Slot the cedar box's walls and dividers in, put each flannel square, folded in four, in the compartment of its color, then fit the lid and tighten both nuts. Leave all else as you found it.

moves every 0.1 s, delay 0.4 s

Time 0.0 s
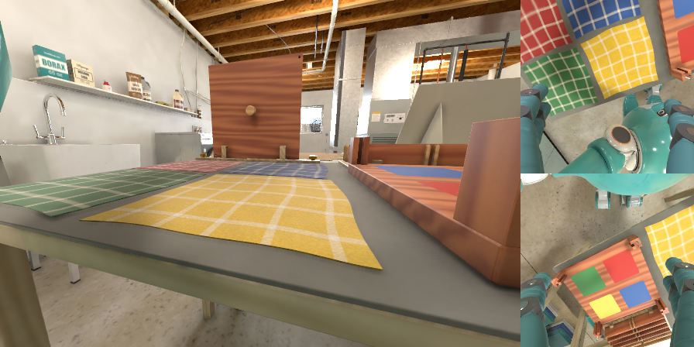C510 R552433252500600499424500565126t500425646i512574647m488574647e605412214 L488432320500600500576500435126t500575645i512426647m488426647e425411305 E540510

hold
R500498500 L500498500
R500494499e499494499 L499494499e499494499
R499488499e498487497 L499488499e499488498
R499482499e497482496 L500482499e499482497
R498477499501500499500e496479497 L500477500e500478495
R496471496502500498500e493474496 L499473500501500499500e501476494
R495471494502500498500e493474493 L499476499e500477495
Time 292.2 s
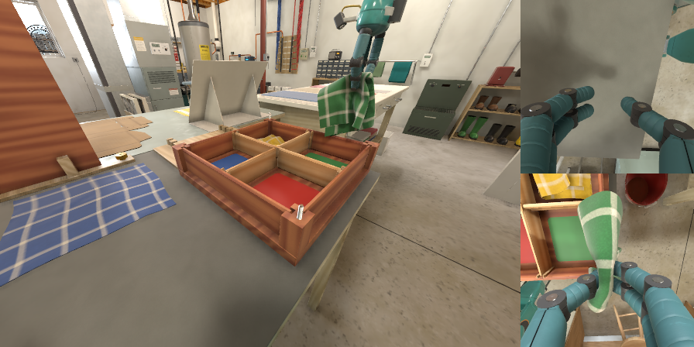C532 R560510360499600500569501573000t500490647i512506647m488506648e609442305 L435539225501600500573499431030t500524646i512477647m488477647e391454170 E454532

R502500502
hold
hold
R498504498
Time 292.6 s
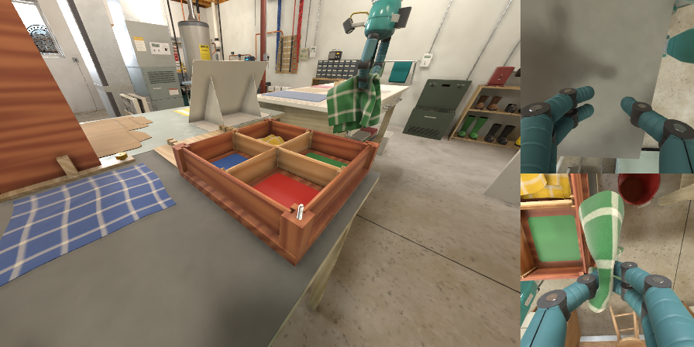C532 R566511366499600500569500573000t500490647i512506647m488506648e608442306 L435539224500600500573499431030t500524646i512477647m488477647e391454170 E454532

R497510496
R495515495
R493517494
R491517492
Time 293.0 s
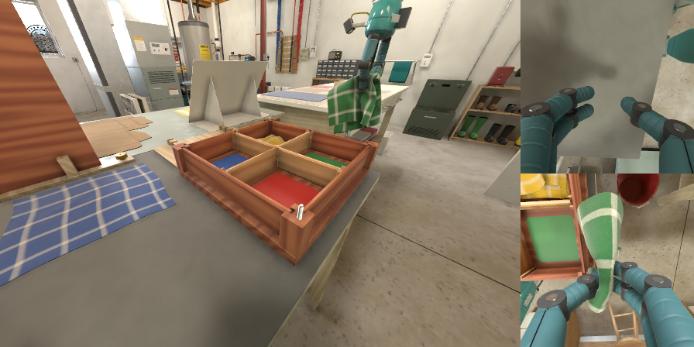C532 R566511366500600500569500573000t500490647i512506647m488506648e608442306 L435539224500600500573499431030t500524646i512477647m488477647e391454170 E454532

R490516490
R489515488
R488513487
R487513487
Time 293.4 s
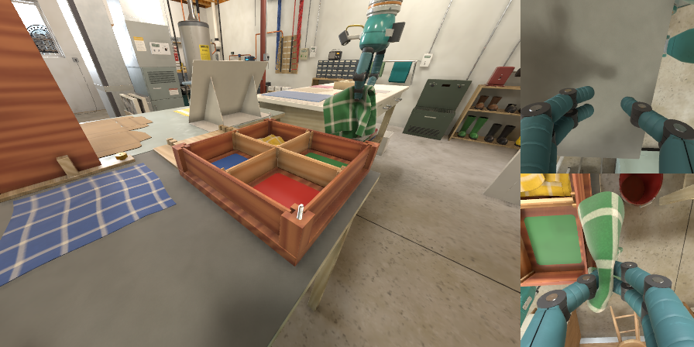C532 R563518363500600500569500573000t500490647i512506647m488506648e608442306 L435539224500600500573499431030t500524646i512477647m488477647e391454170 E454532

R488513486
R488513486
R488513487
R488513487
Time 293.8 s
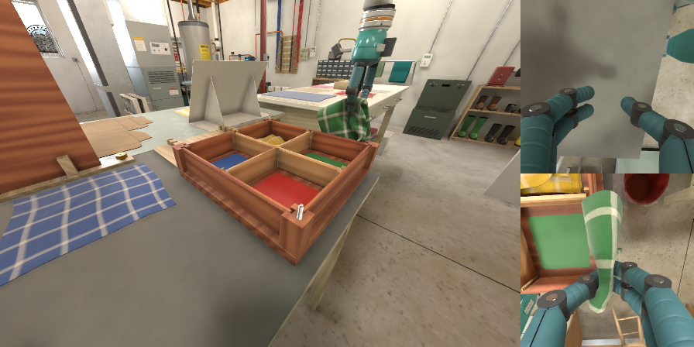C532 R558525358500600500569500573000t500490647i512506647m488506648e607443307 L435539224500600500573499431030t500524646i512477647m488477647e391454170 E454532

R488513487
R490512489
R491510491
R493507493
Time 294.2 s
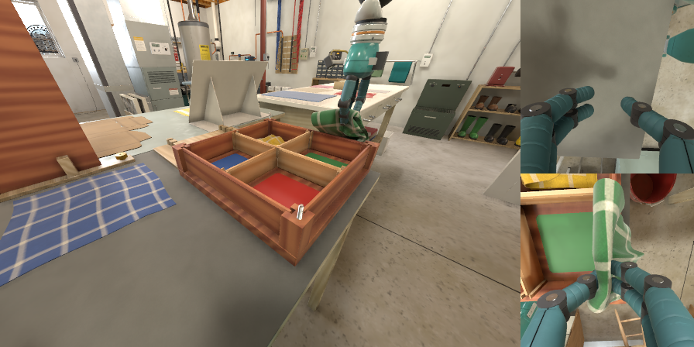C532 R553531352500600500569500573000t500490647i512506647m488506648e606444309 L435539224500600500573499431030t500524646i512477647m488477647e391454170 E454532

R495505495
R497503497
hold
hold
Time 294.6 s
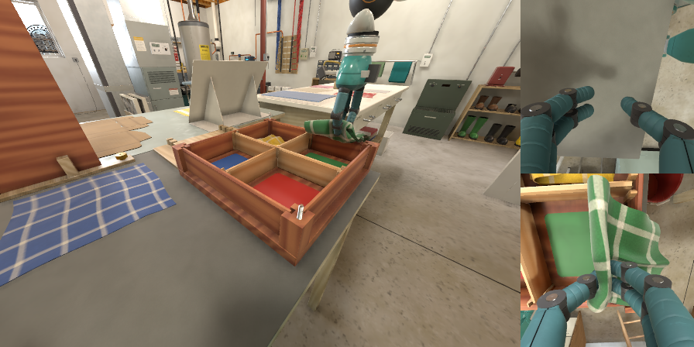C532 R549535348500600500569500573000t500490647i512506647m488506648e605445310 L435539224500600500573499431030t500524646i512477647m488477647e391454170 E454532

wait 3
R500500500500499500500
R498501498500498500500
R497502496500496500500
R496502495500495500500
R497502495500496500500
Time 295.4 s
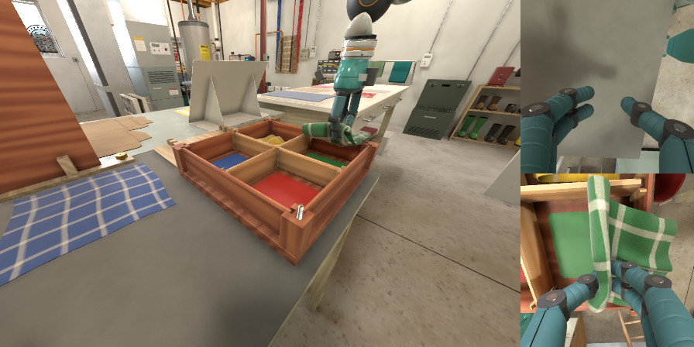C532 R548536347500600500569500573000t500490647i512506647m488506648e605446311 L435539224500600500573499431030t500524646i512477647m488477647e391454170 E454532

R497502495500496500500
R497502496500496500500
R497502496500496500500
R497502495500496500500
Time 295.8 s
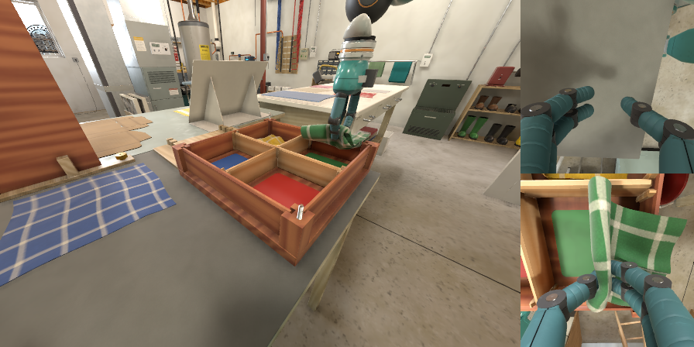C532 R547536345500600500564500577000t500490647i512506647m488506648e604446311 L435539224500600500573499431030t500524646i512477647m488477647e391454170 E454532

R497502495500495500500
R497502496500496500500
R497502496500496500500
R497502496500496500500
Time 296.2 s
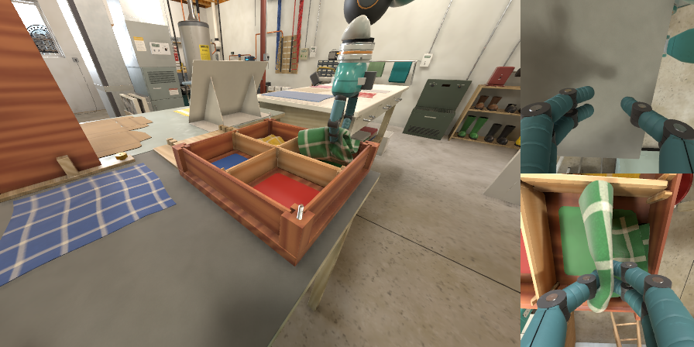C532 R545537343500600500559500580000t500490647i512506647m488506648e604446312 L435539224500600500573499431030t500524646i512477647m488477647e391454170 E454532

R497503495500497500500
R497503495500498500500
R497503496500498500500
R496503496500498500500
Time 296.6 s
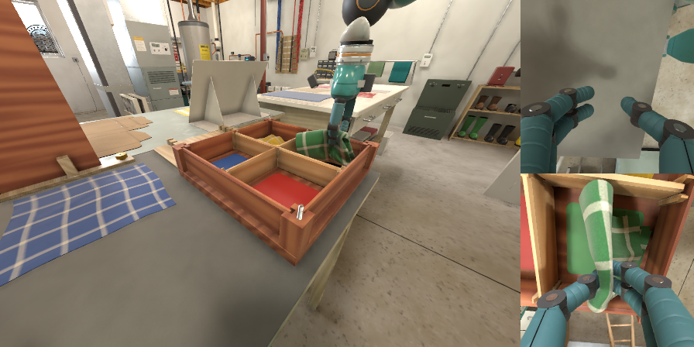C532 R544538342500600500554500584000t500490647i512506647m488506648e604446312 L435539224500600500573499431030t500524646i512477647m488477647e391454170 E454532

R497504496
R498504497500499500500
R498504497
R497504496500499500500
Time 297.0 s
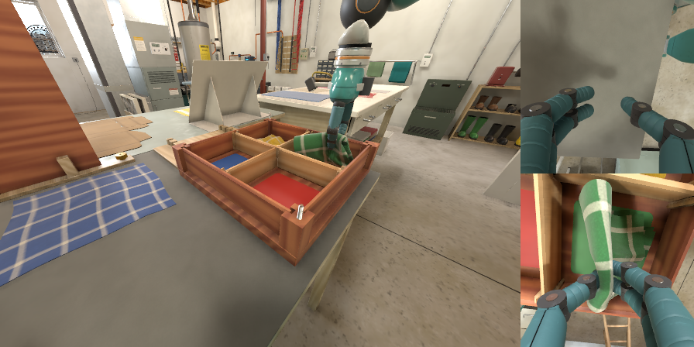C532 R543540340500600500551500586000t500490647i512506647m488506648e603447313 L435539224500600500573499431030t500524646i512477647m488477647e391454170 E454532

R497504496500498500500
R498504497
R499504497
R499504497500499500500
